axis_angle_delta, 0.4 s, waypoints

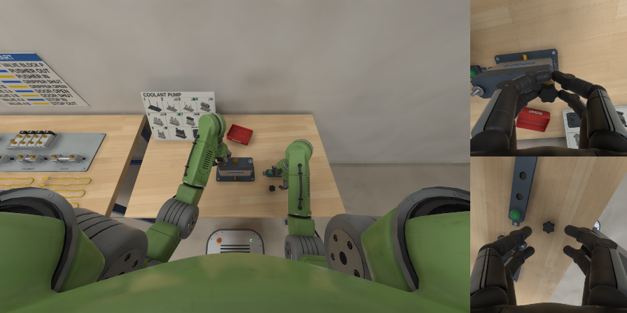R 380 -221 144, 1 0 -100, -94 -35 0, 48, tips 18 -32 146, 18 32 147, -18 32 147, -18 -32 147. L 454 77 193, 0 0 -100, 13 99 0, 0, tips 18 10 142, 18 -3 140, -18 -24 146, -18 23 146. Base. Head 0 60. Camera 97 0 852, 50 0 -87, 0 -100 0

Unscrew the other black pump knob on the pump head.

right position: 0.1 -0.1 -0.1; rotation: 0.45 0.89 -0.05 0.1; thumb: 0.0 0.0 0.0; index: 0.0 0.0 0.0; middle: 0.0 0.0 0.0; ring: 0.0 0.0 0.0
left position: 0.4 -1.0 0.2; rotation: 0.00 -0.01 1.00 33.0; thumb: 0.0 0.0 -0.1; index: 0.0 -0.1 0.0; middle: 0.0 2.4 -0.9; ring: 0.0 -2.3 -0.9
base: 0.0 0.0 0.0
head: 0.1 -0.1
